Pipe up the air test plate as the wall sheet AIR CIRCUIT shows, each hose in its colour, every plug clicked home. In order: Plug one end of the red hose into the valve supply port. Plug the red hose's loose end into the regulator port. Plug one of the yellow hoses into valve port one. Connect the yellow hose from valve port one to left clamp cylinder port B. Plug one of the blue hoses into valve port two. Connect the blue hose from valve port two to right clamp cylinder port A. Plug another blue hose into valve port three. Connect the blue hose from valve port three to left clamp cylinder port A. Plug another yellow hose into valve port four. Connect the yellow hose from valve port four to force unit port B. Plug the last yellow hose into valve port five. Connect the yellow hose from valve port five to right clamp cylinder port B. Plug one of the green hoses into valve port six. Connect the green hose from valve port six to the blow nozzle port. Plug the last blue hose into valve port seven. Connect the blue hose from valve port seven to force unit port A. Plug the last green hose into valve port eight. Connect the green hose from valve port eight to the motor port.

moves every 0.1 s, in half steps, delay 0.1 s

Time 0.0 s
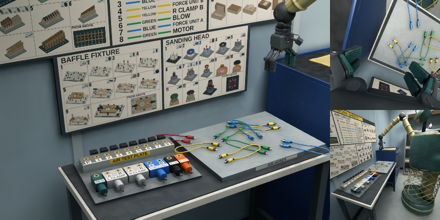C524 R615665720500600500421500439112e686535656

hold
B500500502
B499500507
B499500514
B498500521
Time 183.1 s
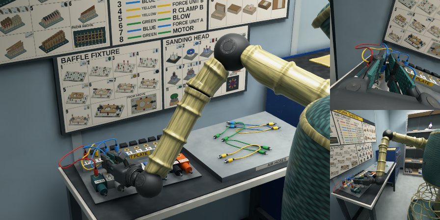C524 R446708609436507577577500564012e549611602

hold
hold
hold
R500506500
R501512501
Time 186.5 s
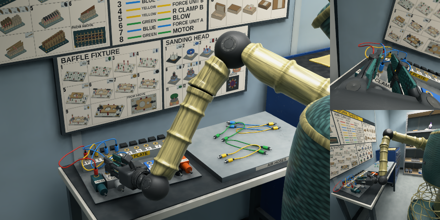C524 R452705602435508575575499566024e550607602

R527458493490484490500
R525468500488478487500e560434528
R525478506486472486500e569438531
R527486510486470483500
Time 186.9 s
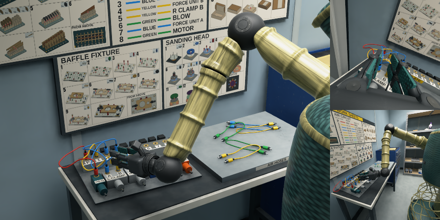C524 R457698602425520563564499577024e563593608

R530488510485470481500
R528486509486470480500
R528486509488468479500
R528488512489468477500e580452523
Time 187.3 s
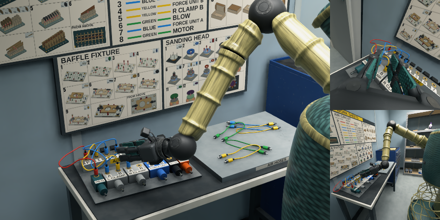C524 R464695603418537543546499589024e580583615

R528488512489468477500e573456516
R528486509492468477500e569458511
R530486510492468477500e565460507
R530488510493470476500e555462500
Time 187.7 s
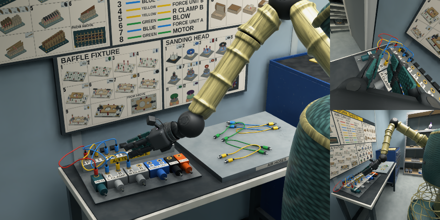C524 R470693605418553521524499597024e594574618

R528488512495470474500e547464494
R528486512496468476500e538464488
R530486510498468477500e531468486
R530488510499468479500
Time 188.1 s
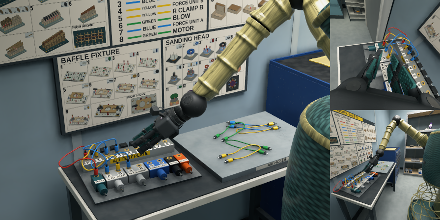C524 R476690608425567501501499600025e603567616

R528486512500468480500
R528488512502466482500
R528488512503466483500
R528490512503464486500
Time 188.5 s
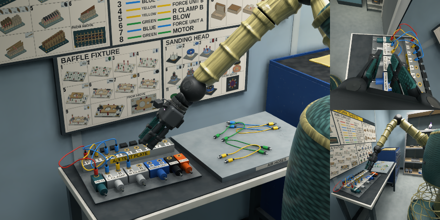C524 R483688610437576485476499597024e609565616

R530492510503464489500
R531498512503464489500
R531500512504464490500
R530500510503462492500
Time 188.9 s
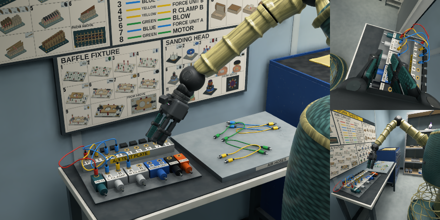C524 R489687612449581472451499587024e614567621

R531502512504462493500
R531504515504462493500
R530504510504462493500e509524521
R530504510506462494500e507522519
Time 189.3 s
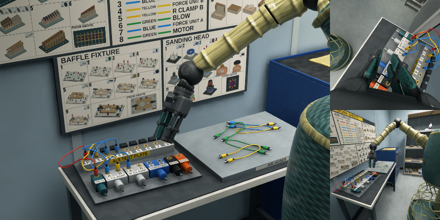C524 R496687615463585462428499569024e617572625

R531504512506462494500e504516513
R531502512506462494500e501514510
R532502511509464495500e501512510
R531504512509464495500e501510507
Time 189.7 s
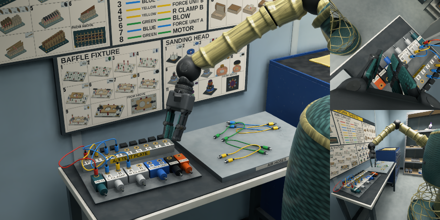C524 R503688617477588458411499547024e618575628

R531504512507462496500e499508504
R531504512507462496500e499506504
R531502512509462497500
R531502512507464499500
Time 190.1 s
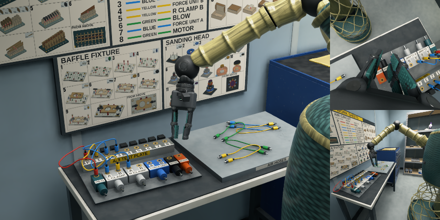C524 R510689620491591459402499520024e619577629

R531502512507462499500
R531504512510462499500
R530504510510464499500
R530502510508464500500e508502503
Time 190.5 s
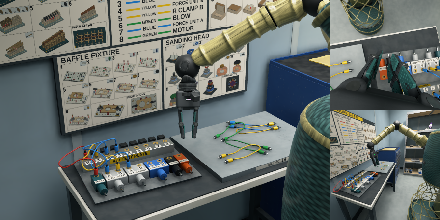C524 R517690623502593464400499492024e619577629

R531502512508462500500
R532502513507462502500
R531502512507462502500
R531502512508464503500
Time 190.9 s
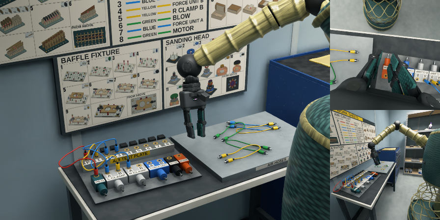C524 R524690626510595471407499464024e622577630

R531502512508464503500e520498503
R531502512508464503500e523502506
R531504512507462504500
R531504512507462504500
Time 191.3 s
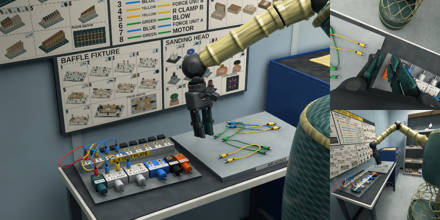C524 R531691629514597480420499439024e627577631

R531504512507464504500
R528504512506464506500
R528504512506462506500e535506508
R529506513506462506500
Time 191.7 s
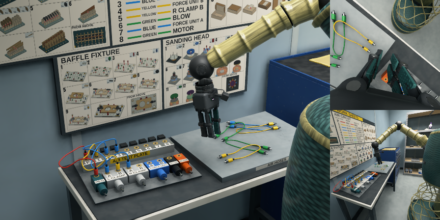C524 R537692631514598489440499420024e634577632

R530508510504462507500
R527510510504464507500
R528512512504464507500e541514511
R527512510504464507500e542518512
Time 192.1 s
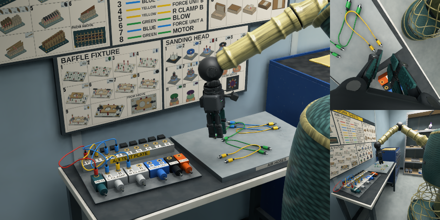C524 R544694634511599496465500406024e642579634

R527514510501462507500
R527514510501462507500
R527516510501464507500
R527514510500464508500
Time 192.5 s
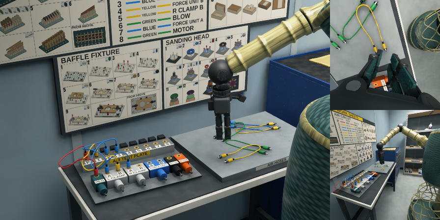C524 R550697637506600499493500400024e652583636

R525516509500464508500e554530512
R527516510500464508500
R527516510500462508500
R524514510500464508500
